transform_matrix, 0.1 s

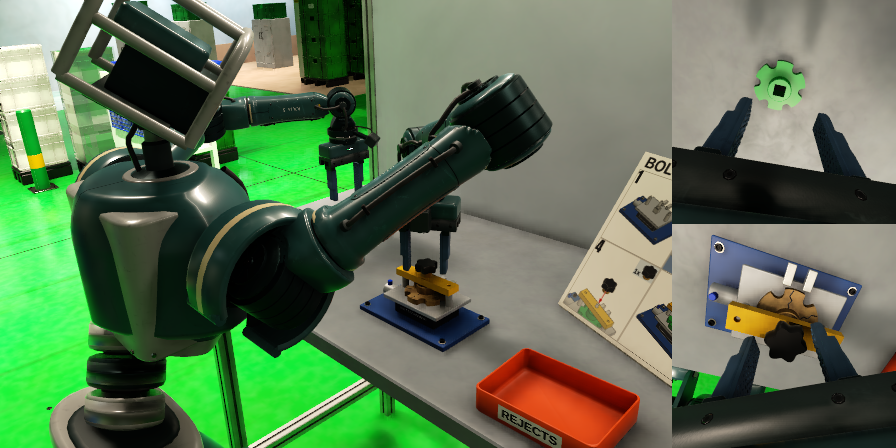R 406 -142 107, 0 0 -100, 50 -86 0, 52. L 562 245 112, 0 0 -100, -100 5 0, 62. Base. Camera -275 -760 555, 58 73 -37, 76 -64 -6
right matrix: 0.864 0.503 0.000 0.406 0.503 -0.864 0.003 -0.142 0.001 -0.002 -1.000 0.107; gripper: 0.052
left matrix: -0.055 -0.999 -0.001 0.562 -0.999 0.055 -0.002 0.245 0.002 0.001 -1.000 0.112; gripper: 0.062
base: 0.000 0.000 0.000

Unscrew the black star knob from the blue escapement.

right matrix: 0.998 0.065 0.001 0.406 0.065 -0.998 0.002 -0.143 0.001 -0.002 -1.000 0.107
